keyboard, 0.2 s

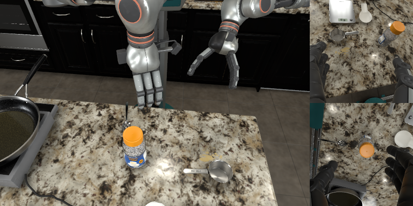R -32 422 445, 0 100 1, 31 1 -95, 90, tips 0 -54 146, 23 53 147, 0 53 147, -23 53 147. L 186 478 556, -32 67 -67, -94 -13 32, 123, tips 0 70 147, 23 -70 148, 0 -70 148, -23 -70 148. Base. Camera 757, 0 73 68, 100 0 0

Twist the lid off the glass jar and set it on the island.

R> a7 f16 s6 e13 z4 L> a42 f24 s13 k8 e3 j2 x2 thumb 0 1 0
